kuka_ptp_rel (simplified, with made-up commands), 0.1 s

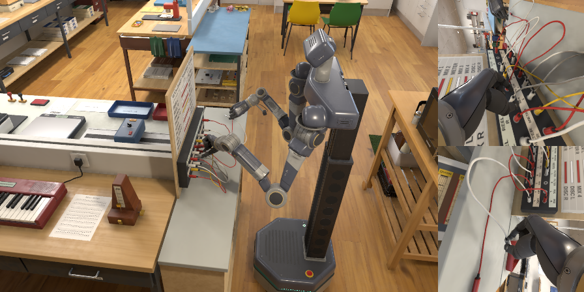R joints 46 6 2 105 50 -82 -117, 448 -391 74, 62 -35 -71, 51 86 3, 2, tips 15 35 124, 16 58 125, 6 45 63, -10 43 56, -22 42 51. L joints 41 35 -52 105 52 -71 -77, 540 99 177, 70 -1 -71, 0 100 0, 12, tips 15 -28 125, 15 -67 125, 7 -42 72, -10 -40 66, -22 -39 59. Torso joints 665. Base. Camera 316 1390 1222, 9 -79 -61, -99 -11 -1

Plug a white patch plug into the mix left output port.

R: PTP_REL {A1 -0.30, A2 1.05, A3 -0.21, A4 3.56, A5 0.30, A6 -3.90, A7 2.73}
R: GRIP(0.0)
R: SET_thumb({thumb_x 0.3, thumb_y 1.7, thumb_z -1.8})
R: SET_index({index_x 1.0, index_y -1.8, index_z -0.9})
L: PTP_REL {A1 3.00, A2 -1.65, A3 0.45, A4 2.99, A5 -1.04, A6 -1.94, A7 0.78}
L: GRIP(12.0)
L: SET_middle({middle_x -1.0, middle_y -0.4, middle_z 0.6})
